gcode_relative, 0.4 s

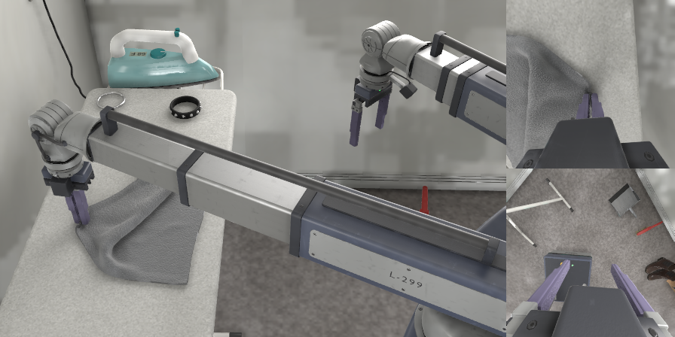R 518 -203 895, 0 0 -100, 0 -100 0, 80. L 734 410 895, 0 0 -100, 80 60 0, 4. Camera -88 698 1760, 54 -49 -68, -68 -73 -1

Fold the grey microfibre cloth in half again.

T2 G91 G1 X-2.4 Y-0.4 Z3.1 A0.2 B-9.8 C0.0 S0.0
